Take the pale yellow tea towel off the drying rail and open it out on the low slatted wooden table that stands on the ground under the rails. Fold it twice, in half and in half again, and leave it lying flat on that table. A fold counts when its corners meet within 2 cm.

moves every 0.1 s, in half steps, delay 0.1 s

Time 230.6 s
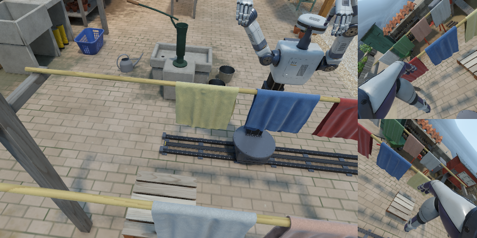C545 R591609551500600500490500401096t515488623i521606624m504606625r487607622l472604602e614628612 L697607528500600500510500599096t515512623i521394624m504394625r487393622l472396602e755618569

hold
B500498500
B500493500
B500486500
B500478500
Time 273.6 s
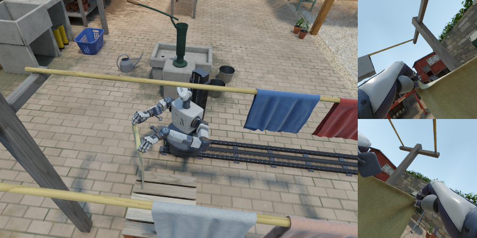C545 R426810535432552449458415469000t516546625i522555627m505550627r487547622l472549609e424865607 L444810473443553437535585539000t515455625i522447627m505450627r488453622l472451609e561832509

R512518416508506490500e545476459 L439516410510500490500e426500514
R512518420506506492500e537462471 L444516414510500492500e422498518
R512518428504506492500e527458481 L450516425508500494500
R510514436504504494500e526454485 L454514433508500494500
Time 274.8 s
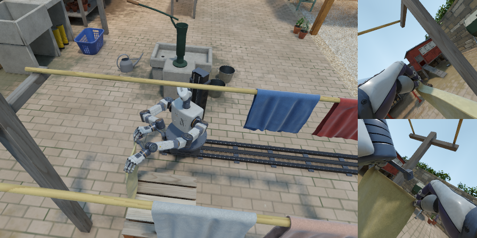C545 R434822505437566459445425464000t516546625i523555627m505550627r487547622l472549609e439848597 L427822442452569446547572551000t515455625i522447627m505450627r488453622l472451609e528834518

R560596494506490494500e486484516 L562594492514502490500
R570594496506488492500e498476508 L570592492514502488500
R576586496506488492500e508472502 L576588494514502488500
R578584496506490492500e518470497 L578586496514502488500
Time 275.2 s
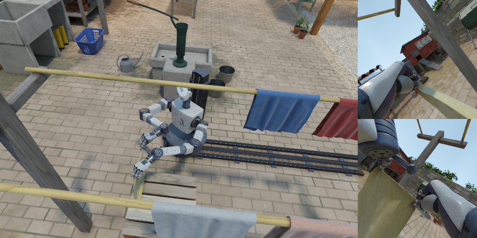C545 R446840504442569457445428458000t516546625i523555627m505550627r487547622l472549609e436845599 L438840441456576452551565556000t515454625i522447627m505450627r488453622l472451609e544840509

R580584496508490492500e526470491 L580586496514504486500
R578586498508490492500e526490485 L580586494514504486500
R570588498506488492500e519520479 L570590494516502486500
R564596496506488492500e513542478 L562596494516502486500
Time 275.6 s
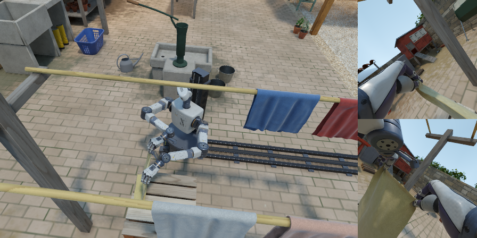C545 R460856504448573456444432452000t516546625i523555627m505550627r487547622l472549609e440841598 L454856440462583459557556560000t515454625i522446627m505450627r488453622l472451609e560845505

R552604495508488492500e509556478 L550602495514504488500
R540608497508490492500e501568482 L542608495512506488500
R530612497508490494500e500570486 L530614495512508488500
R526616497508490494500e502570488 L524616495510508488500
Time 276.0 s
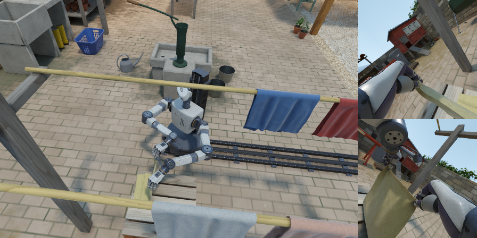C545 R469873503455577455445436446000t516546625i523555627m505550627r487547622l472549609e442850594 L462873440467588467562547563000t515454625i522446627m505450627r488453622l472451609e569851503

R520614495508492494500e498584494 L520614495510508490500
R518614497508492492500e498602498 L520614495510508490500
R516616498508492492500e500614504 L516614496510508490500
R516618498508492494500e504614510 L516616496510508490500
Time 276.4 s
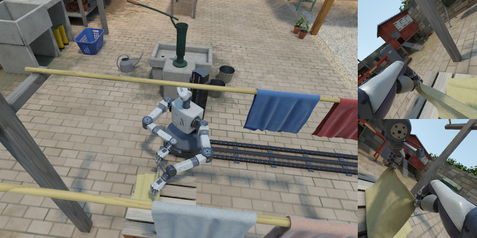C545 R474898503462582457445443439000t516546625i523555627m505550627r487547622l472549609e442866592 L467898439473593475570537562000t515454625i522446627m505450627r488453622l472451609e572858502

R512618498508492494500e508606514 L514618496508508490500
R514616498508492494500e513602518 L514618498508508490500
R512616498508492494500e517602524 L514616498508508490500
R514614498508492494500e521594525 L514612498508508490500
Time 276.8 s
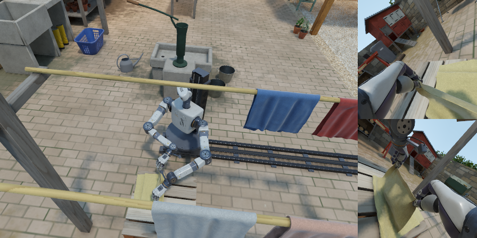C545 R477920502467586460446448433000t516546625i523555627m505550627r487547622l472549609e444887594 L470920439478596482575528560000t515454625i522446627m505450627r488453622l472451609e570865502

R512604500506492494500 L514602496508508492500
R512584500504494496500e517554518 L510584498506506494500
R508550500502496498500e510536512 L506550498504504496500
hold
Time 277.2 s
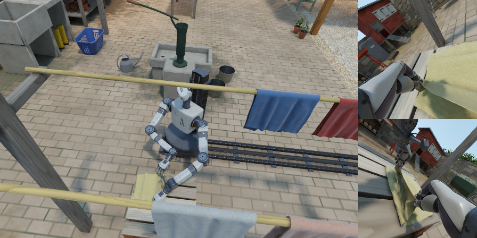C545 R479939502472588462448453429000t516546625i523555627m505550627r487547622l472549609e447901598 L473939438482598487579522558000t515454625i522446627m505450627r488453622l472451609e566874502

hold
hold
L500500500
hold
B497504500
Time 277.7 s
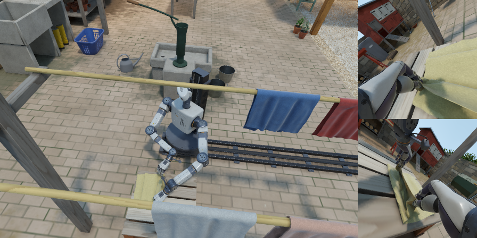C545 R480940502472588462448453429000t516546625i523555627m505550627r487547622l472549609e448904599 L473940438483598488579521557000t515454625i522446627m505450627r488453622l472451609e566875502

B491512500
R500500500 B483522500
B475531500
B469539500
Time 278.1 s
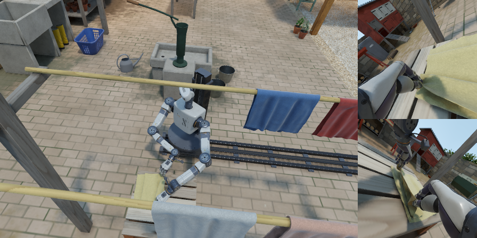C545 R487940501472588462448453429000t516546625i523555627m505550627r487547622l472549609e454904598 L480940438483598488579521557000t515454625i522446627m505450627r488453622l472451609e571875502

B464546500
B460551500
B458554500
B459553500
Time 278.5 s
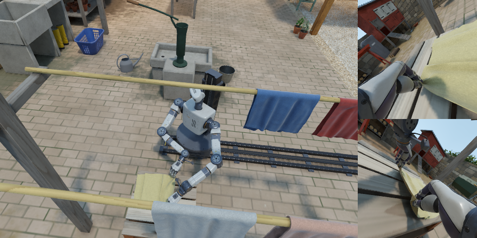C545 R512940499472588462448453429000t516546625i523555627m505550627r487547622l472549609e477904596 L505940435483598488579521557000t515454625i522446627m505450627r488453622l472451609e594875499

B460552500
B462548500
B466542500
B473535500
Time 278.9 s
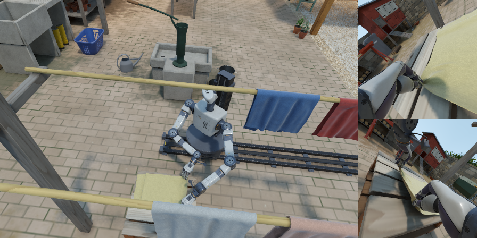C545 R538940496472588462448453429000t516546625i523555627m505550627r487547622l472549609e504904593 L531940433483598488579521557000t515454625i522446627m505450627r488453622l472451609e621875497

B480526500
B487517500
hold
hold
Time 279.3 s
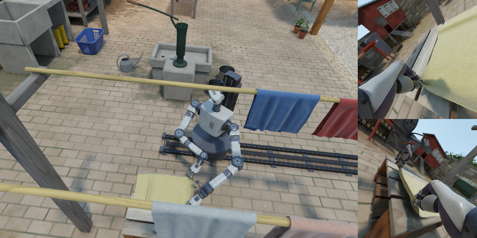C545 R551940495472588462448453429000t516546625i523555627m505550627r487547622l472549609e519904592 L544940431483598488579521557000t515454625i522446627m505450627r488453622l472451609e636875495

hold
hold
hold
hold
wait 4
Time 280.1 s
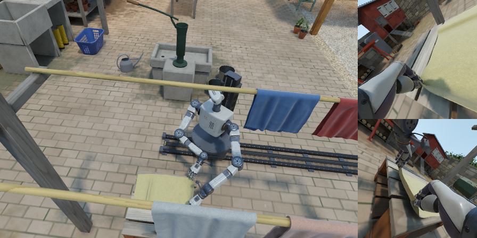C545 R550940495472588462448453429000t516546625i523555627m505550627r487547622l472549609e519904592 L544940431483598488579521557000t515454625i522446627m505450627r488453622l472451609e636875495

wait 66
R510512500 L510512500
R520522497 L520522497
R526528497 L526528497
R524524497e526522499 L524526497
R520522497e526528503 L522522497
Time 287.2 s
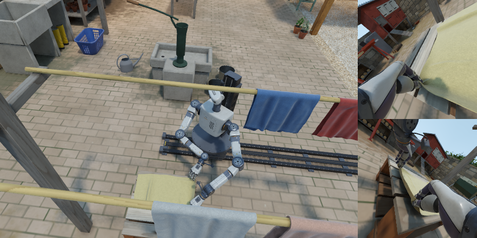C545 R553943494472588462448453429000t516546625i523555627m505550627r487547622l472549609e522905591 L546943431483598488579521557000t515454625i522446627m505450627r488453622l472451609e638877495

R518522497e524528505 L518520497
hold
R504506500 L504506500
hold
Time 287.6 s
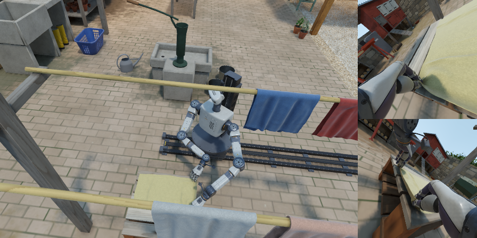C545 R557947494472588462448453429000t516546625i523555627m505550627r487547622l472549609e526910592 L550947431483598488579521557000t515454625i522446627m505450627r488453622l472451609e640879495

hold
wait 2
L498498498
hold
hold
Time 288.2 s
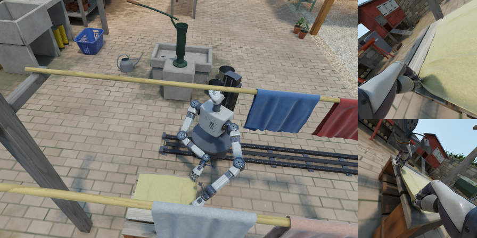C545 R557947494472588462448453429000t516546625i523555627m505550627r487547622l472549609e526910592 L550947430483598488579521557000t515454625i522446627m505450627r488453622l472451609e640879495

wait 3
Rt504538478i496473487m500487492r500502500l500501500 Lt505462478i496526488m500512493r500499500l500499500
Rt502518490i497487494m499498496r499508500l499507501 Lt503481490i498510495m500501496r499492500l499493501
Rt499491499i499506499m499510498r499515500l499516501 Lt500508499i498494498m498487500r500484500l498485501
Rt499479500i499513499m500513499r500517500l500518500 Lt499520500i499488499m498486500r500483500l500481500
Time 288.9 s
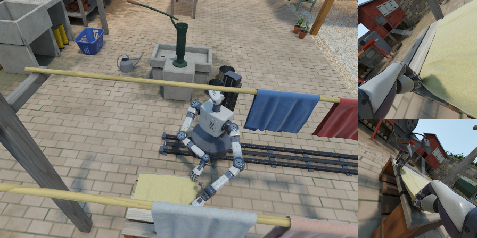C545 R557947494472588462448453429000t516547624i522556627m505552627r487549622l472551610e526910592 L550947430483598488579521557000t516454625i523446627m507449627r487451622l472449610e640879495

Rt500477501i500514499m500516500 Lt500523500i499487498m499485499l501486499
Rt500485500i500508499m500509500r501507500l501506499 Lt500515500i500491500m499492499r500493500l501494499
Rt500495500i500501499 Lt500505500i500497500m499497499l501498499
Rt500497501 Lt500500501
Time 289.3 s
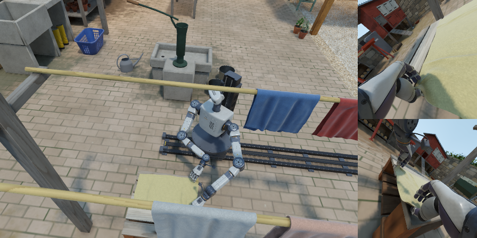C545 R557947494472588462448453429025t515528624i521569625m504568625r487566622l472569610e526910592 L550947430483598488579521557027t515474624i521432625m504433625r487434622l472431609e640879495

Rt500497501i500499500m500499500
Lt500499500
Rt500496501
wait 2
R509466520t500483500i500511500m500512500r500512500l501511500 L516462506t500511500i500489500m500489500r500489500l500489500
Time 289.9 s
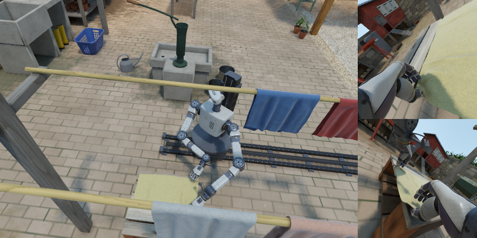C545 R557947494472588462448453429025t515527624i521568625m504567625r488568622l472569609e526910592 L550947430483598488579521557027t515474624i521432625m504432625r487432622l473430609e640879495

R515430540t500474499i500517500m500517500r500513500l500515500 L528424511t500517500i500484500m500483500r501488500l500485501
R509406542500492502500t500480499i500514500r500513500l501512500 L528402511498504500500r500488500
R497416530504482506500t500495500r500508500e448462507 L512416512498508498500r500492499e532460499
R488446516508462512500t500503500l500504500e434456514 L502450510496516494500i500498500l500498499
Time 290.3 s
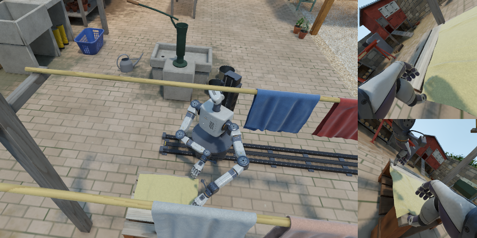C545 R558935500473588461450453427064t515504624i521583625m504583625r488582622l473584610e522908593 L554934432483598487580522556058t515489624i521417625m504416625r488419622l472415610e647873495

R494474506512446516500t500505500e429456522 L498476510492524492500r500498500
R496496500515436518500e429460530 L496500508490530490500
R498500498515432520500 L494504508490530490500l500499500
R498500498515432520500 L490500508492530490500
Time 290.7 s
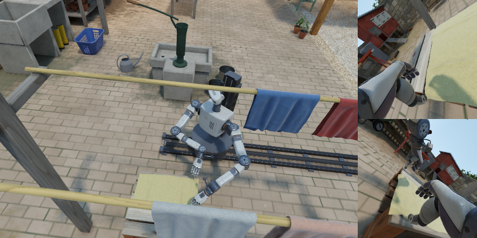C545 R557930501477589460484456412060t515509624i521584625m504584625r488585622l472587610e510900596 L553929434486598484589520542060t515491624i521416625m504415625r487415622l472414609e649871495

R498500498515432518500e447436520 L490502508492528490500
R500500496517432518500 L490502506490530490500
R498500496517432518500 L490500506490530490500
R498500496517432518500e478394493 L490502506490530490500
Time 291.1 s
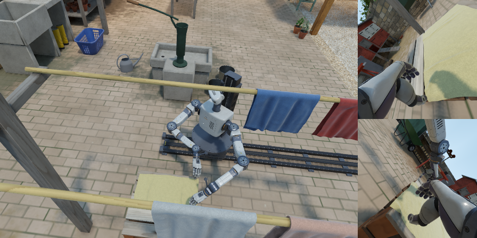C545 R558930501483590460529466411060t515509624i521584625m504584625r488585622l472587610e499889600 L552929435489597480596516523060t515491624i521416625m504415625r487415622l472413609e646873495

R498500496514434516500 L490502506492528490500
R498498494510446514500 L490500506492522492500
R500498496508458510500 L492500504494518494500
R500498496508466508500 L494502504494514496500
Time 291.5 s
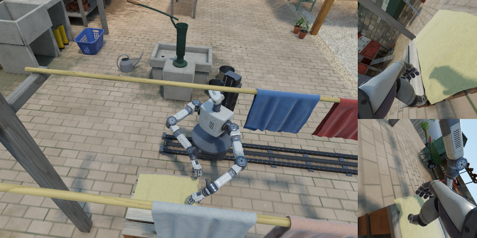C545 R558930501489592462565478427060t515509624i521584625m504584625r488585622l472587610e497869598 L550930436491597477599510505060t515491624i521416625m504415625r487415622l472413609e643874495

R496498496508470508500e525438481 L494502504496514496500
R496496494506470510500e506504494 L494500504496514496500
R500502498508464510500 L494500504496516494500
R500502498508460512500 L494502504494518494500
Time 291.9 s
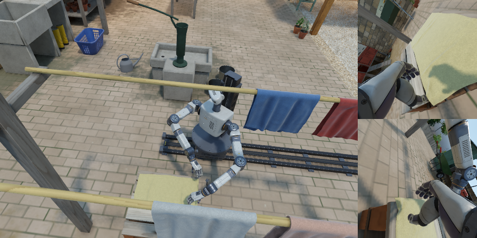C545 R557930500491593464579485441060t515509624i521584625m504584625r488585622l472587610e501857594 L549930437491596475600508495060t515491624i521416625m504415625r487415622l472413609e641875495

R502502498510454512500 L494502504494520494500
R502500496512444516500 L492502504492524492500
R502500496512446514500 L492500506492522492500
R500500498506466508500 L496500504
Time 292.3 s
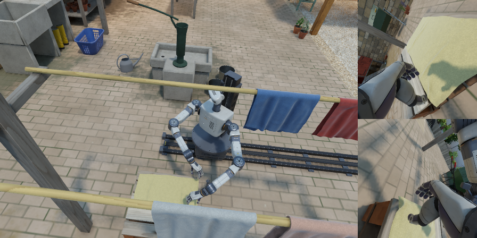C545 R557930499493595469595496468060t515509624i521584625m504584625r488585622l472587610e502871593 L548930437492595471598503481060t515491624i521416625m504415625r487415622l472413609e637875495

R500500500502488504500
hold
R500500500
hold
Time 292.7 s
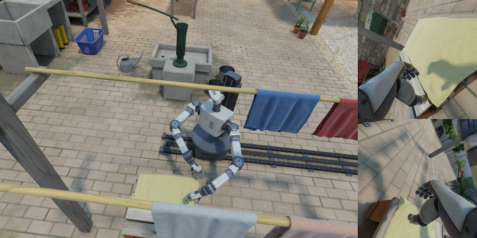C545 R558930499494595470597499478060t515509624i521584625m504584625r488585622l472587610e506873591 L547930438492595470598501478060t515491624i521416625m504415625r487415622l472413609e636875495

hold
R498500500
hold
R498500500
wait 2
B501497500
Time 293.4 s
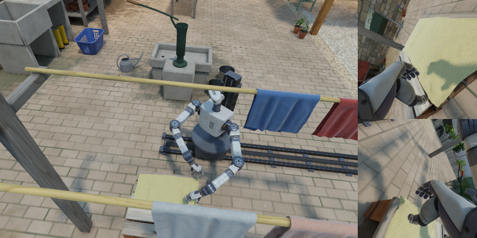C545 R557930499494595470597499477060t515509624i521584625m504584625r488585622l472587610e505873591 L547930438492595470598501478060t515491624i521416625m504415625r487415622l472413609e636875495

B506492502
B513484505
B520474507
B527465509
